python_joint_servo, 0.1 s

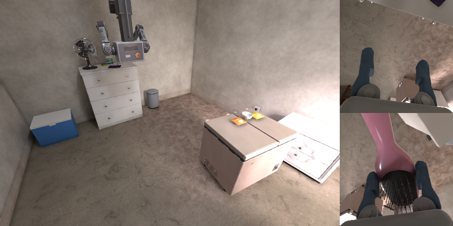R joints 146 4 17 112 15 -35 -57, 381 -169 1072, 0 0 -100, 87 -50 0, 61. L joints 157 -1 16 96 11 -62 5, 411 148 1202, 0 0 -100, 0 -100 0, 72. Torso joints 579. Base. Camera -1725 540 1457, 73 -46 -51, -53 -85 0
right.servo_j([2.548, 0.066, 0.293, 1.951, 0.265, -0.609, -0.993])
right.gripper.move(0.061)
left.servo_j([2.748, -0.017, 0.277, 1.667, 0.192, -1.084, 0.093])
left.gripper.move(0.072)
torso.move(0.579)
base.move(0.000, 0.000, 0.000)

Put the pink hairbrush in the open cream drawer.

right.servo_j([2.549, 0.066, 0.294, 1.951, 0.265, -0.610, -0.993])
right.gripper.move(0.045)
left.servo_j([2.749, -0.017, 0.277, 1.667, 0.192, -1.083, 0.093])
base.move(-0.058, -0.001, -0.002)
